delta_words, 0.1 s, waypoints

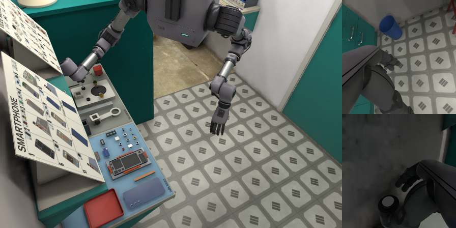R -667 897 961, -40 75 -54, -87 -11 49, 59, tips 15 10 125, 24 83 125, 5 83 125, -11 40 66, -27 38 59. L 315 1031 896, 24 94 25, 48 -34 81, 96, tips 15 12 123, 26 -105 124, 5 -106 125, -16 -106 122, -40 -102 103. Base. Camera 1857, 4 73 68, 100 -5 0

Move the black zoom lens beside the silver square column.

R right 1 down 6 near 10 tipnear 6 cw 1 tipright 3 open 1t500500500i500499500m500500500r500500499l500500500 L right 0 B500500500
